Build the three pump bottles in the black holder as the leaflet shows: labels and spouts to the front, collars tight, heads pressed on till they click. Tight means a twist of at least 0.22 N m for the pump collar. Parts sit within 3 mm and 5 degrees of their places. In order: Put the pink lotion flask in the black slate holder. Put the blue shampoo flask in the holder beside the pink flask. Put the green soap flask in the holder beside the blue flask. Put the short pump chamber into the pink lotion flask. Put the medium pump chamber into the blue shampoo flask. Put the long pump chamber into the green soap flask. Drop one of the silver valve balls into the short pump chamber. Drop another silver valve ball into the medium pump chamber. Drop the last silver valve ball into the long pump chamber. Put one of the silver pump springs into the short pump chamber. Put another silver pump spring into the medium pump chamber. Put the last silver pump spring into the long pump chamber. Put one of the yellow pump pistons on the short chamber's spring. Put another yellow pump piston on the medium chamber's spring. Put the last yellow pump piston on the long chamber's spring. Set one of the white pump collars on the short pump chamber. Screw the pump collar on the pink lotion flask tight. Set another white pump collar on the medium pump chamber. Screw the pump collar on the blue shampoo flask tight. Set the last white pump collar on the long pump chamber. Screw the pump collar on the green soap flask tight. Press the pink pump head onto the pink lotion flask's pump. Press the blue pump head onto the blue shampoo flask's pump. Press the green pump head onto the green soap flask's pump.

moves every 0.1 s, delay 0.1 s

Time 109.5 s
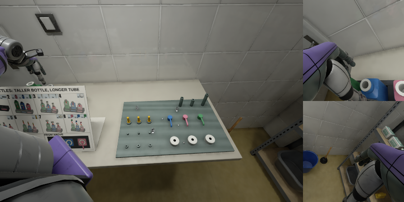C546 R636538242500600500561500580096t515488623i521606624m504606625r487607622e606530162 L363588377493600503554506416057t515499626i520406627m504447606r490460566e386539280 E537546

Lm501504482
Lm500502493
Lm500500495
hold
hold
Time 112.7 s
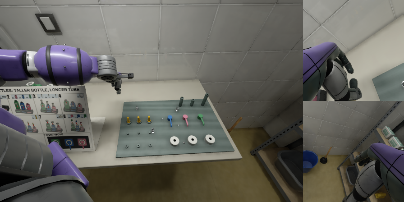C546 R636538242500600500561500580096t515488623i521606624m504606625r487607622e606530162 L461603368494600502513503401003t518467604i519442604m506456572r490460564e401534307 E537546

L550512478499508500500m500500502e530496527
L549511476499508500500e533497526
L547510476500508500500e534498524
L546512474499508500500e538500523
L546511473499508500500
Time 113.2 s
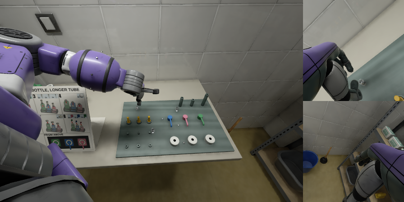C546 R636538242500600500561500580096t515488623i521606624m504606625r487607622e606530162 L488609355493600503498503400011t517472606i518435608m506456575r490460566e419533322 E537546

L546512470499509500500
L546512469499509500500
L544511468499509500500e546507513
L543511466499509500500e548507510
L541511465499509500500e547509506
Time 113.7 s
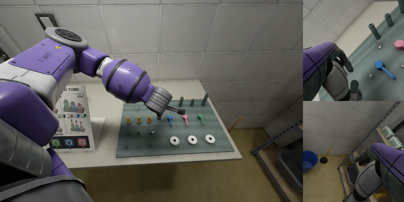C546 R636538242500600500561500580096t515488623i521606624m504606625r487607622e606530162 L511615340493600502483501401011t517472606i518435608m506456575r490460566e442536331 E537546

L539511464500508500500e547512502
L539511463500507500500e548514499
L537511462499507500500e547515495
L530510466499505500500e540513493
L523507474
